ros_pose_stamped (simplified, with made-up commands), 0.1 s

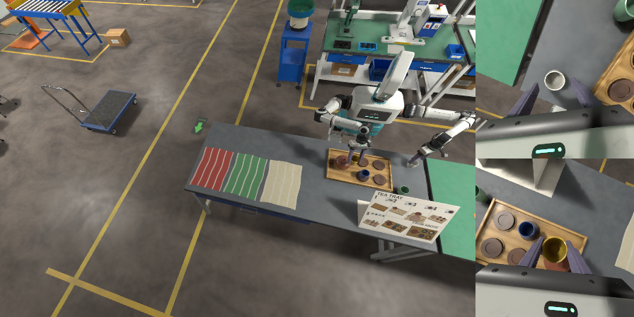R 539 -106 969, 35 8 -93, 25 -97 1, 57. L 366 338 880, 0 0 -100, 57 -82 0, 84. Base. Camera 1430 -566 2284, -48 -21 -85, -28 96 -8
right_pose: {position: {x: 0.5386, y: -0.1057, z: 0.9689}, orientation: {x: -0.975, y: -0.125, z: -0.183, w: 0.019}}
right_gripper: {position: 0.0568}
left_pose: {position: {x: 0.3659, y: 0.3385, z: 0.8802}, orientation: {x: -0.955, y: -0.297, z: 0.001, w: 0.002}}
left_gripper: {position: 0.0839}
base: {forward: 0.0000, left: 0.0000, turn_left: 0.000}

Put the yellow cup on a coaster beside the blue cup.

right_pose: {position: {x: 0.5399, y: -0.0648, z: 0.9672}, orientation: {x: -0.969, y: -0.159, z: -0.186, w: 0.029}}
right_gripper: {position: 0.0404}
left_pose: {position: {x: 0.3659, y: 0.3386, z: 0.8782}, orientation: {x: -0.955, y: -0.297, z: 0.001, w: 0.001}}
